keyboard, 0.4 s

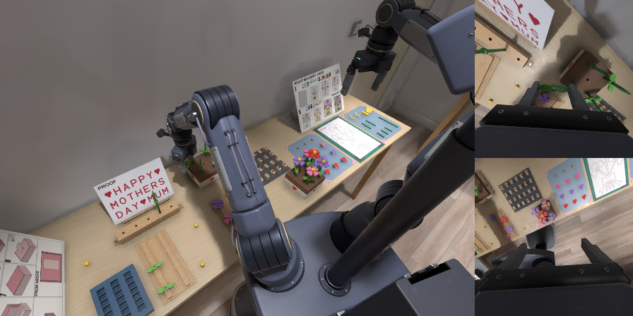R 418 402 710, 0 100 0, 95 0 30, 110. L -172 744 662, 0 100 -1, 33 1 94, 58. Base. Camera 924, 3 73 69, 100 -4 0

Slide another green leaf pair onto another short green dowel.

L> d1 r30 w86 q9 x5
